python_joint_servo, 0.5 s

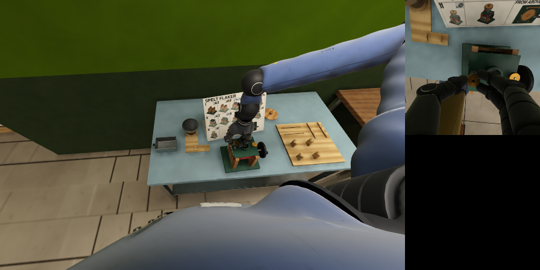R joints 94 54 -117 136 -71 -16 -97, 480 -276 204, -1 0 -100, -7 -100 0, 17, tips 0 -21 176, 15 19 178, -15 19 178. Torso joints 926. Base. Camera 125 -23 894, 53 -11 -84, -20 -98 0
arm.servo_j([1.638, 0.946, -2.047, 2.381, -1.246, -0.272, -1.695])
arm.gripper.move(0.017)
arm.move_thumb(0.000, -0.021, 0.176)
arm.move_index(0.015, 0.019, 0.178)
arm.move_middle(-0.015, 0.019, 0.178)
torso.move(0.926)
base.move(0.000, 0.000, 0.000)

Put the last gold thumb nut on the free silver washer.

arm.servo_j([1.628, 0.947, -2.050, 2.377, -1.242, -0.284, -1.702])
arm.gripper.move(0.002)
arm.move_thumb(0.000, -0.013, 0.173)
arm.move_index(0.015, 0.011, 0.175)
arm.move_middle(-0.015, 0.013, 0.176)
